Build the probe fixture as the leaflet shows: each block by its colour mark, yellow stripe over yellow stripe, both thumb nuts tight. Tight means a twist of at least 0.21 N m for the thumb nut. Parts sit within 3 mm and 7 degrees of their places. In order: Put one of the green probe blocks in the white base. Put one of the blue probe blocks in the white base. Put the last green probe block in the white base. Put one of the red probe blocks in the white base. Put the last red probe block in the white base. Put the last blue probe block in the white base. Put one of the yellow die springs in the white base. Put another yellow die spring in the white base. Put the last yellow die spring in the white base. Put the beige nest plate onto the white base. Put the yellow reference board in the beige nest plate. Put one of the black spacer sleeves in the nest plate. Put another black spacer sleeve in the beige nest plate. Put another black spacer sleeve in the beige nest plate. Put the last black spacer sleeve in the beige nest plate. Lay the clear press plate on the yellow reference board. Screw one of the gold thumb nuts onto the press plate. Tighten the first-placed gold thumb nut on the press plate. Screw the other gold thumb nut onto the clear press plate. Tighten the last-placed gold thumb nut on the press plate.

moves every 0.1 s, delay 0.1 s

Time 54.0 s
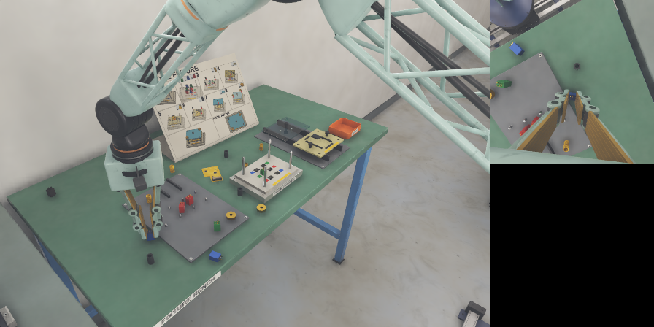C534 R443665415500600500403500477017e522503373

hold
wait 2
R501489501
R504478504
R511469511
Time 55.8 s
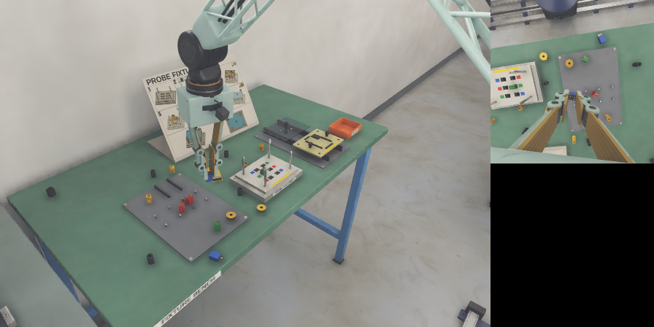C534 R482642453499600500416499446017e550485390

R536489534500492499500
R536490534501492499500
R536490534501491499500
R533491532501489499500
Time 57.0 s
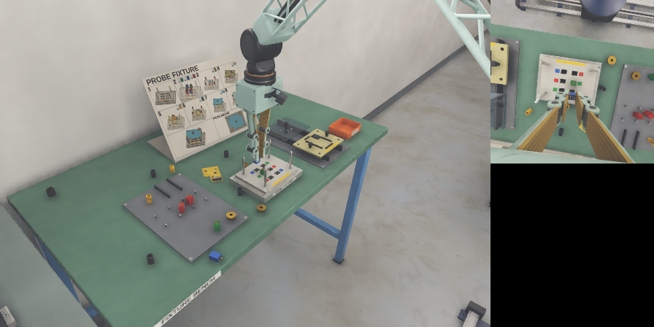C534 R515651486500600499434499425017e568490412

R500512499
R500506500
R500502500
hold
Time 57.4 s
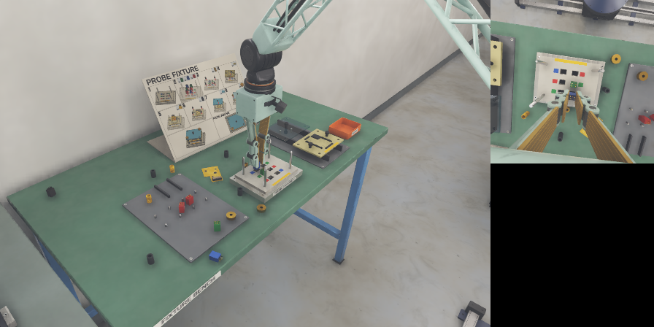C534 R515656486500600500433500425017e567493414

hold
hold
R500503500
R500506500
R500507500
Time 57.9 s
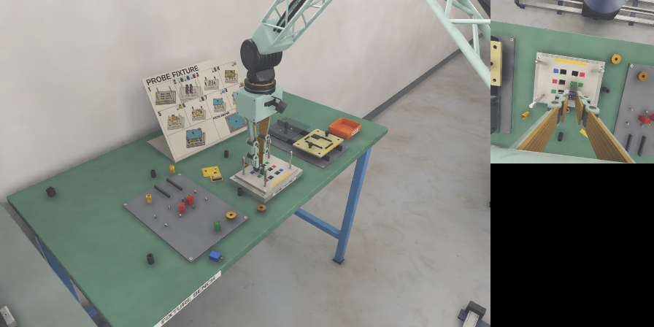C534 R515656486500600500433500425017e567493414

R500507500
R500506500
R500506500
hold
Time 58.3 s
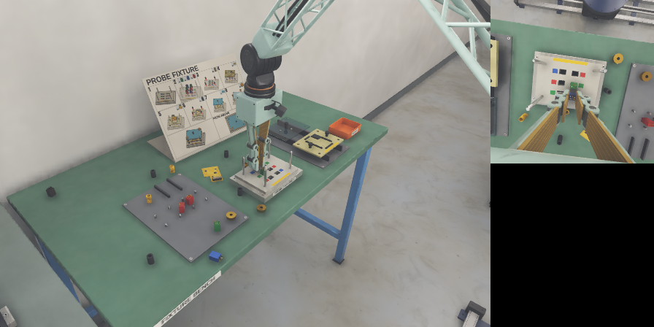C534 R515659486500600500433500425017e566495415

R500501500
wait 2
R500501500500500500514
R500501500500500500504
hold
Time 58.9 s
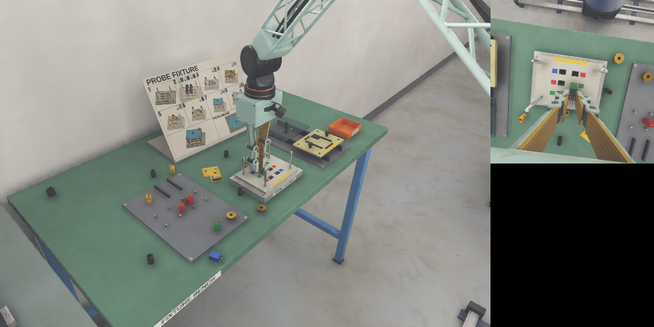C534 R515660486500600500433500425017e566495415

hold
R500494500
R500483500
R500470500
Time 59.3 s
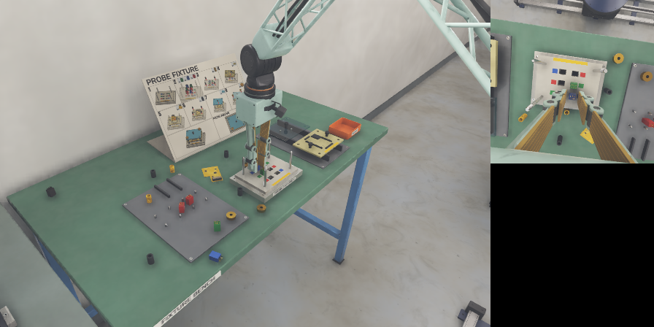C534 R515659486500600500433500425026e566495415

R499460500
R497461494500498500500
R493470485499496500500
R488485474499492499505
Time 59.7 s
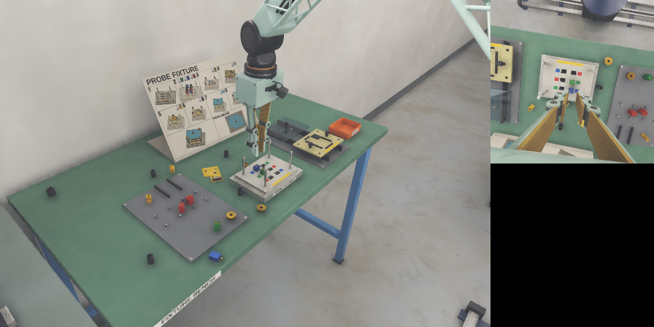C534 R515644485499600501434500425021e570486409

R484499467499486499500
R481508460500483499500
R481511457500483500500
R480510454499483500500
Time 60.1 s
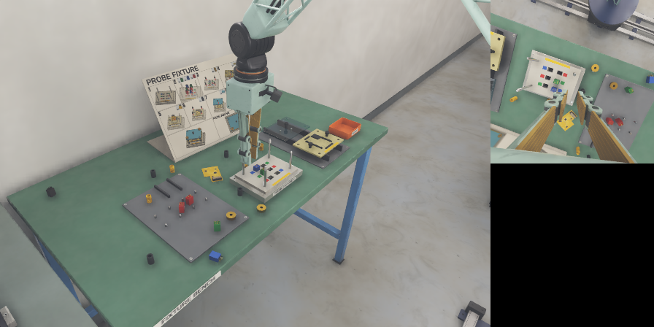C534 R509642471500600501449500414026e566481401

R480510455499482500500
R479511455499482500500
R479510455499483500500
R480510455498483500500
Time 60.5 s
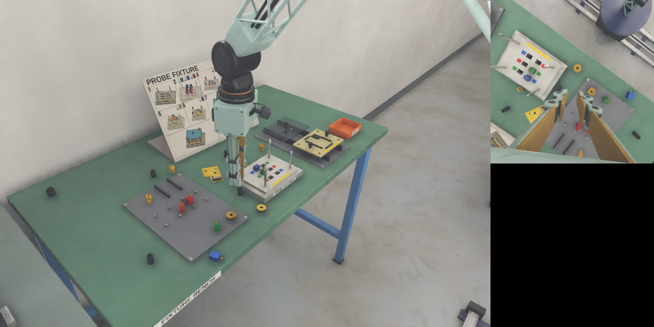C534 R499647449500600501477501403026e559479391

R480511455498483500500
R482509460499484500500
R485508467499485500500
R489507475498489501500
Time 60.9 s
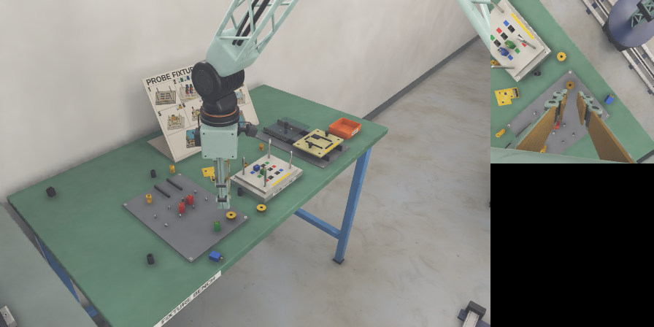C534 R491652430501600502502501400026e552478382

R492510482498494501500
R494511489
R497511494
R500508498
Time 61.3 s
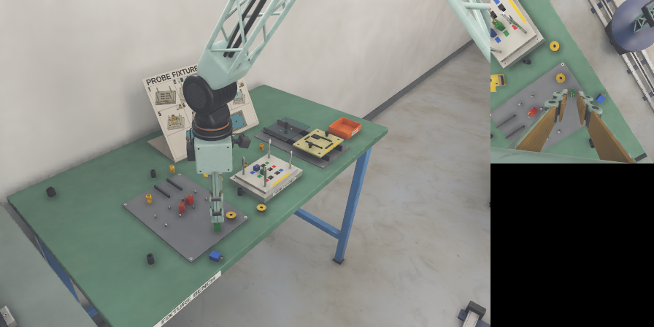C534 R487656423500600500511500401026e547479379

hold
hold
hold
R500508501500499500500
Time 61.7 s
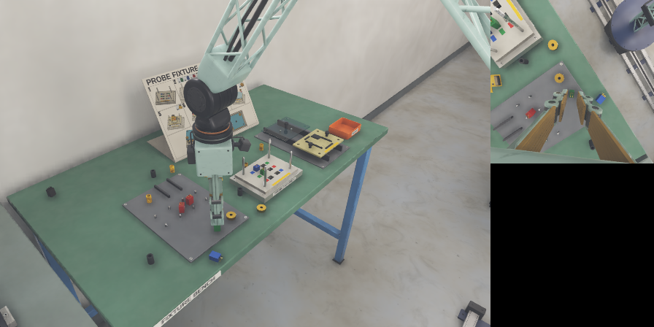C534 R488657423500600500510500401026e547480379

R500515501500498500500
R499515501
R500509501500499500474
R501505501
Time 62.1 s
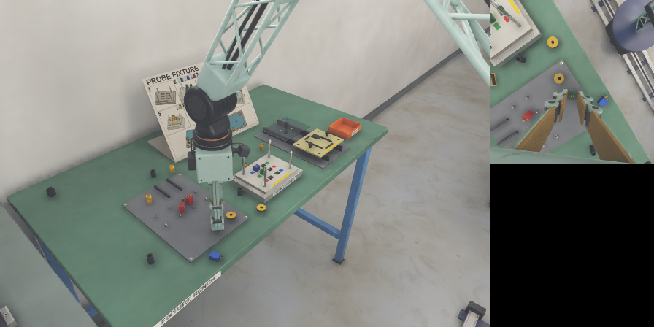C534 R487662423500600500512500401026e545483381

R500503500
hold
hold
hold
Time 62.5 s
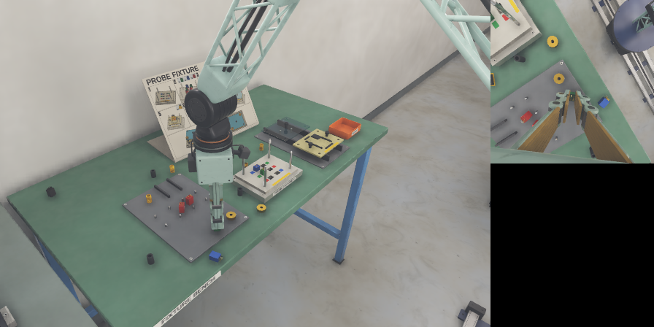C534 R487663423500600500513500401013e544484382

hold
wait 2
R501489502
R503477506
R508472515500498500500
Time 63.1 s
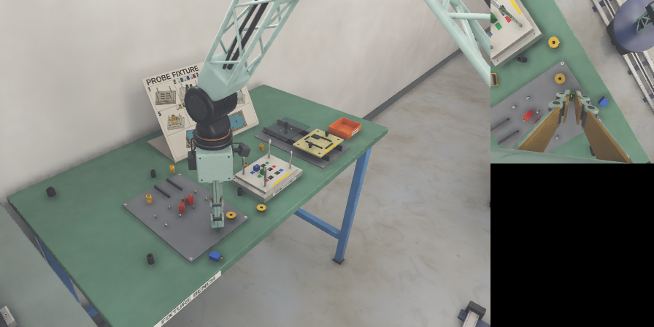C534 R488660424500600500513500401013e545483381

R512477525500495500500
R515484531499490499500
R518490535499487500500
R520493540500486500500
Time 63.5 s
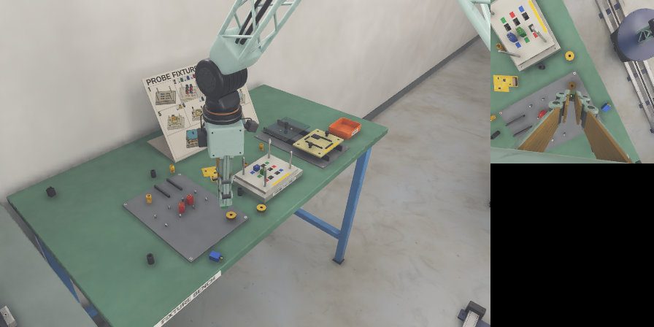C534 R493651435500600499524499403013e552478384

R522491545501486500500
R524490547501486500500
R524491548502486499500
R524491548502486499500
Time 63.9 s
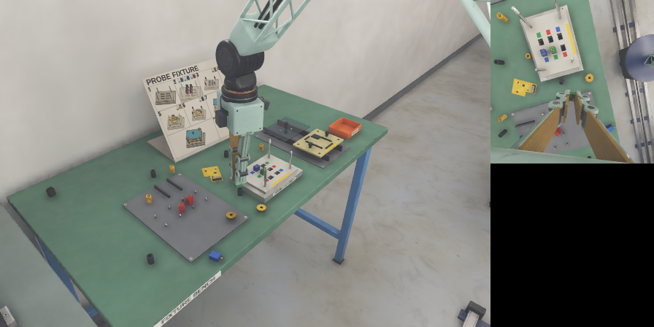C534 R503647455499600498544499410013e560479393

R523490547502486499500
R522490545502486500500
R521492541502485500500
R517496534502485500500
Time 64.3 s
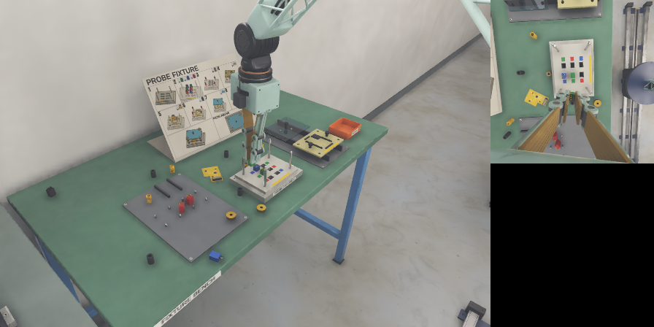C534 R512643475499600499563500422013e567482403

R513500527501486499500
R513510526501491499500
R514521528
R510527521
